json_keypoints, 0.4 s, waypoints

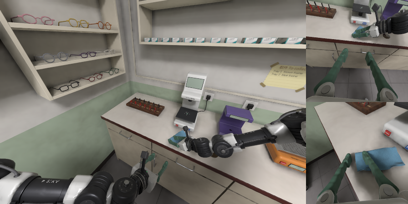R 632 -301 21, 75 25 -61, 32 -95 1, 37. L 473 -133 112, 54 -65 -53, -77 -64 0, 61. Camera 209 -25 645, 81 -24 -53, -28 -96 0
{"right": {"points": [541.5, -330.7, 93.7, 622.9, -273.7, 20.6, 641.1, -327.9, 21.0]}, "left": {"points": [407.8, -54.9, 174.9, 441.8, -159.2, 111.8, 504.1, -107.2, 111.5]}}

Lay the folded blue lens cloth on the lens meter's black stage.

{"right": {"points": [540.8, -330.7, 87.6, 624.4, -282.8, 13.5, 636.4, -319.0, 13.5]}, "left": {"points": [408.9, -55.4, 174.4, 443.0, -159.6, 111.0, 505.3, -107.5, 110.8]}}
